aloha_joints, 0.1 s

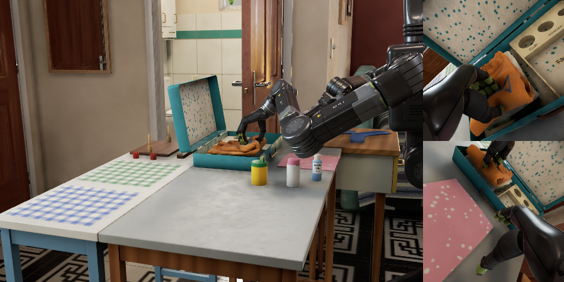R joints 50 72 -64 141 38 -62 53, 364 -208 65, 4 2 -100, 93 35 5, 96, tips 15 -12 123, 21 106 124, 4 106 125, -12 106 122, -28 105 102. L joints 61 8 -62 93 17 -92 61, 542 -35 80, 8 0 -100, -100 2 -8, 31, tips 15 -23 124, 21 -68 125, 4 -69 125, -12 -69 121, -27 -71 110. Torso joints 249. Base. Camera 92 1587 460, 34 -91 -22, -94 -35 -2
[1.060, 0.135, -1.086, 1.626, 0.294, -1.608, 1.069, 0.32, 0.015, -0.023, 0.124, 0.021, -0.068, 0.125, 0.004, -0.069, 0.125, -0.012, -0.069, 0.121, -0.027, -0.071, 0.110, 0.872, 1.260, -1.123, 2.460, 0.661, -1.089, 0.929, 1.00, 0.015, -0.012, 0.123, 0.021, 0.106, 0.124, 0.004, 0.106, 0.125, -0.012, 0.106, 0.122, -0.028, 0.105, 0.102, 0.249, 0.000, 0.000, 0.000]

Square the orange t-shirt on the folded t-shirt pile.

[1.078, 0.125, -1.065, 1.604, 0.323, -1.617, 1.050, 0.37, 0.015, -0.022, 0.124, 0.021, -0.071, 0.125, 0.004, -0.072, 0.125, -0.012, -0.072, 0.121, -0.027, -0.074, 0.109, 0.872, 1.260, -1.123, 2.460, 0.661, -1.089, 0.929, 1.00, 0.015, -0.012, 0.124, 0.021, 0.106, 0.124, 0.004, 0.106, 0.125, -0.012, 0.106, 0.122, -0.028, 0.105, 0.102, 0.249, 0.000, 0.000, 0.000]
